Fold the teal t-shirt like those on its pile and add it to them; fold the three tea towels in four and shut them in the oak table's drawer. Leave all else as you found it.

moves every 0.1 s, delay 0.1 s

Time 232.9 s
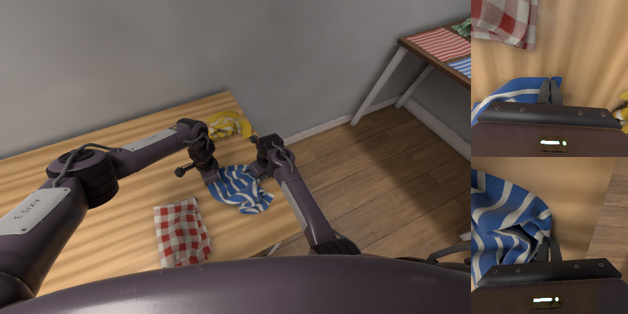C558 R526695346500600500583500556004e551624260 L474695341500600499457500590003e433590290 E494557

R500498498500499499500 L498497498500501500500
R500492498501497499500 L497492498501501500500
R500482498502494500500 L494482498502502500500
R499474497502491500500 L492474497503503500500
R498469497503490500500 L490469496504503500500
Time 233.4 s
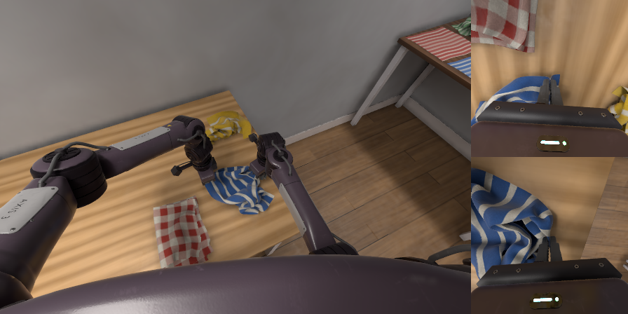C558 R526688345500600502578499563004e552624256 L472688340500600502460498592003e425588289 E494557

R498467498504489499500 L489467496504504501500
R499468498505487499500 L490467496505504501500
R499469499506486499500 L491469496506504501500
R499470498507486498500 L491471496507504501500
R499471497507486498500 L491472495506504502500
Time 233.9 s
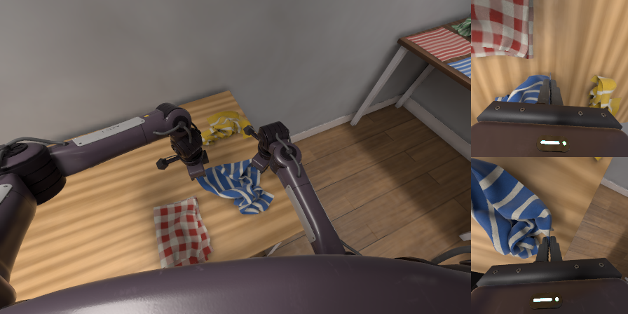C558 R525672345500599511562491578004e555625253 L467672339499599512466488593003e413582287 E494557

R499472497507486498500 L491471495506504502500
R499472498507486498500 L492471495507504501500
R499471499507486499500e505501497 L493471496507504501500e484482497
R500470498507486499500e504501497 L493470497507504502500e486475500
R500469498508487497500e504500498 L494469497507504502500e488474500
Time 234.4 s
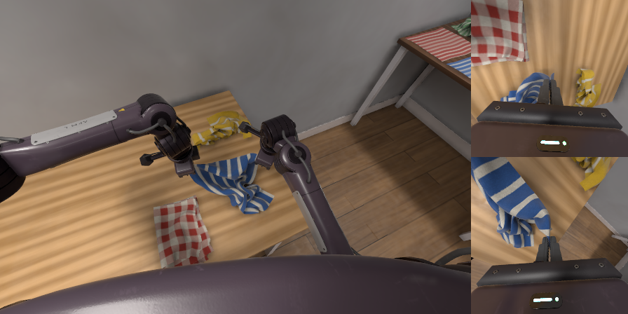C558 R525654344498596526536476590004e560626249 L462654337497596527475473593003e400572284 E494557

R500468500509488497500e505499501 L494468497508504502500e489473499
R500467501509489497500e507499504 L494466499509503503500e490473499
R499465501509490496500e507499506 L494465501509503503500e492470499
R499464503510490495500 L494464502509503503500e493467499
R499464504510490496500 L493463503509503502500e492469495
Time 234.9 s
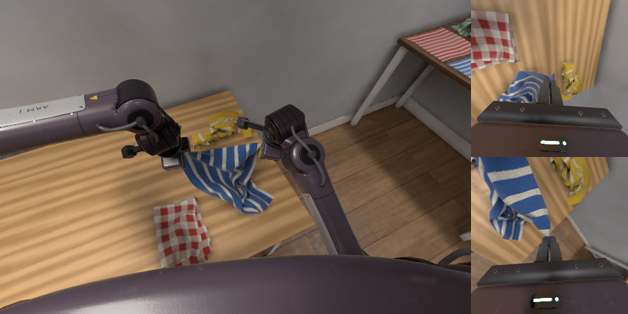C558 R524637345497591541516460590004e563626249 L458637337495591541482458589003e395559283 E494557

R498463505510490496500e500498510 L493463504509503502500e493471494
R498463505510490496500e500496510 L493463505509503503500e494475493
R498463506510489496500 L495463506509503503500e496478494
R498464506510490496500 L496464506509502503500e497475493
R498464506509494498500 L496464507509501502500e498477493
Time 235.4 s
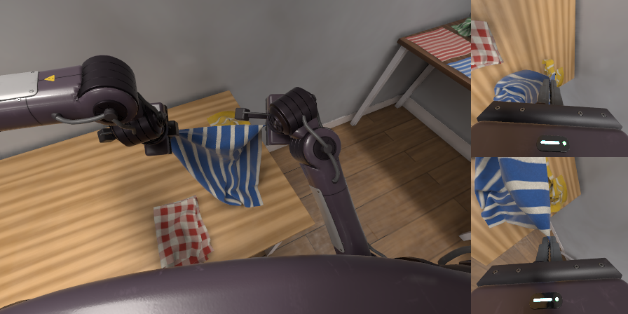C558 R523617348494582557495443582004e564625254 L455617340493582557490443581003e391544279 E494557

R499464507509498500500 L497464507509501501500e498479492
R499464509509500500500 L498464508509501501500e499478492
R499465509508500501500 L498465509508500501500e500481493
R500466510508500501500 L498465510508499501500
R500466511508500501500 L498466511508500501500e501486494
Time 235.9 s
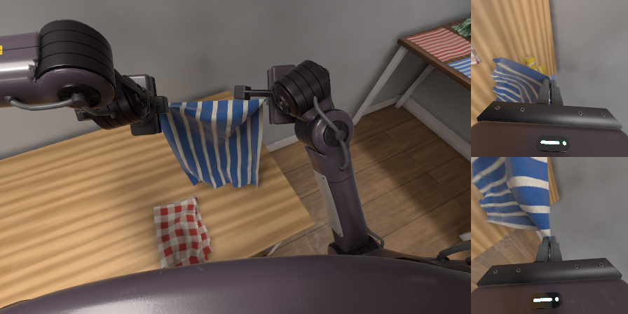C558 R522595354492570571492429570004e562622265 L453595346492570571492429570003e390530274 E494557

R500469511508500501500 L499469511508500501500e501483493
R500474509507500501500 L499474509507500501500e501487495
R500482506505500500500 L500481505505500501500
R500489503503500500500 L500489503
L501495501501500500500
